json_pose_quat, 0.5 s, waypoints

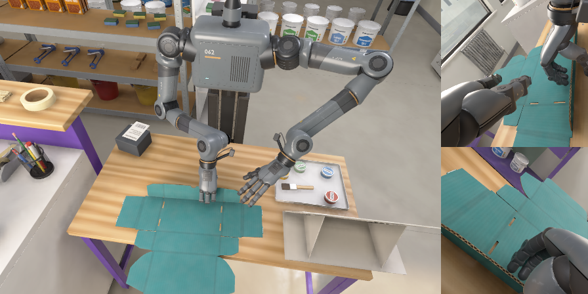R 442 -11 845, -18 -2 -98, 98 8 -19, 40, tips 17 19 124, 26 75 125, 6 76 124, -15 78 121. L 462 179 943, 6 -6 -100, -70 71 -8, 47, tips 71 -87 86, 34 -146 92, 6 -155 100, -22 -148 93. Base. Camera 1028 69 1752, -68 -6 -73, -12 99 3
{"right": {"position": [0.442, -0.011, 0.845], "rotation": [0.061, -0.676, -0.731, 0.070], "gripper": 0.040, "thumb": [0.017, 0.019, 0.124], "index": [0.026, 0.075, 0.125], "middle": [0.006, 0.076, 0.124], "ring": [-0.015, 0.078, 0.121]}, "left": {"position": [0.462, 0.179, 0.943], "rotation": [0.017, -0.379, 0.924, -0.039], "gripper": 0.047, "thumb": [0.071, -0.087, 0.086], "index": [0.034, -0.146, 0.092], "middle": [0.006, -0.155, 0.100], "ring": [-0.022, -0.148, 0.093]}, "base": [0.000, 0.000, 0.000]}

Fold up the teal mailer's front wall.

{"right": {"position": [0.443, -0.011, 0.844], "gripper": 0.034, "thumb": [0.017, 0.022, 0.124], "index": [0.026, 0.072, 0.124], "middle": [0.006, 0.072, 0.124], "ring": [-0.015, 0.073, 0.121]}, "left": {"position": [0.463, 0.179, 0.943], "rotation": [0.016, -0.378, 0.925, -0.038], "middle": [0.006, -0.157, 0.097]}}
